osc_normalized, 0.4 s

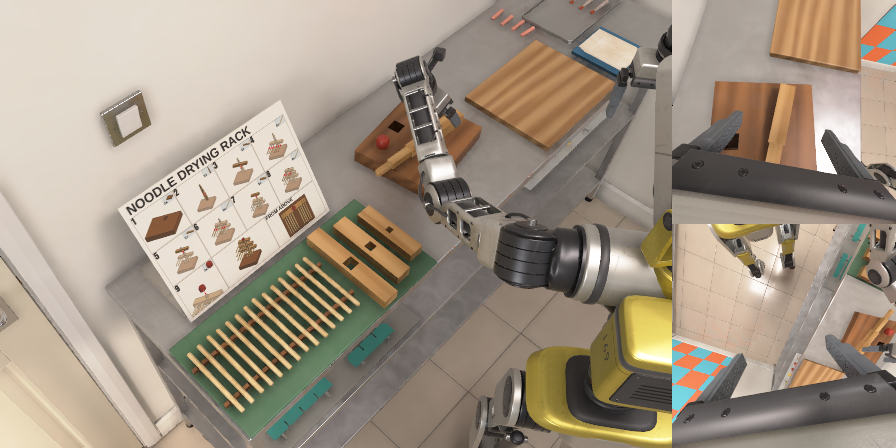R 340 29 445, 0 0 -100, 0 100 0, 110. L 605 377 147, 42 -34 -84, -62 -78 0, 110. Base. Camera -570 426 1253, 58 10 -81, 17 -99 0

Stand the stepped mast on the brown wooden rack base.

[0.000, 0.000, 0.000, 0.000, 0.000, 0.000, -1.00, 0.007, 0.002, -0.204, -0.014, -0.002, 0.001, -0.13, 0.000, 0.000, 0.000]
